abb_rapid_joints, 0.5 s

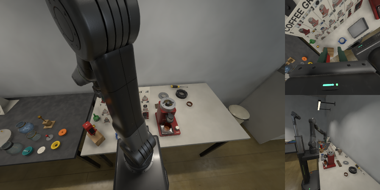R joints -43 15 109 -1 56 77, 350 181 316, 0 -1 -100, -55 -83 1, 34. Torso joints 535. Base. Camera -90 -6 816, 69 -6 -72, -8 -100 0
MoveAbsJ [-43.3,15.4,108.8,-0.7,56.1,77.3], vmax, fine, tool0;
g_MoveTo 33.8;
Set_torso [534.5];
Set_base [0.0,0.0,0.0];

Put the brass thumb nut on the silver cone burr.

MoveAbsJ [-54.8,24.6,98.8,-0.4,56.5,96.6], vmax, fine, tool0;
Set_base [-0.1,-0.1,0.0];
